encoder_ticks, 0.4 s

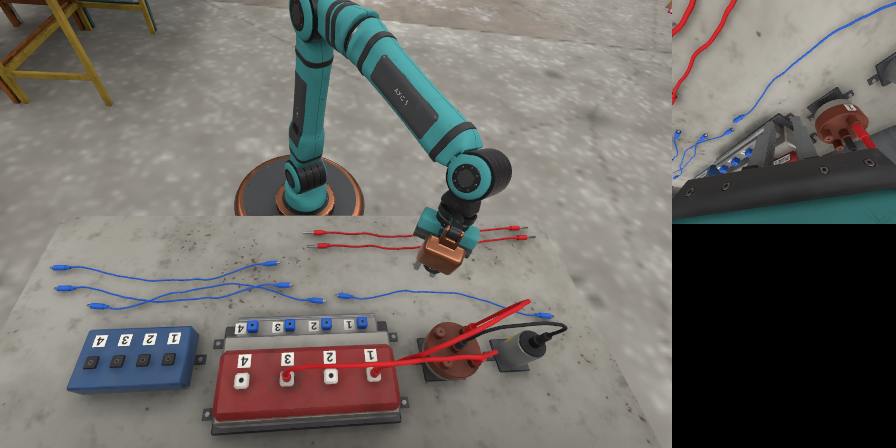R joints -6 1 99 -19 70 64, 711 -1 142, 19 -28 -94, 80 60 -1, 24. Base. Camera 892 -355 720, -50 32 -81, 44 89 8
1982,2064,3179,1837,2845,2772,24,0,0,2048

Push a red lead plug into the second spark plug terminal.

2087,2069,3163,2064,2997,2296,24,0,0,2048
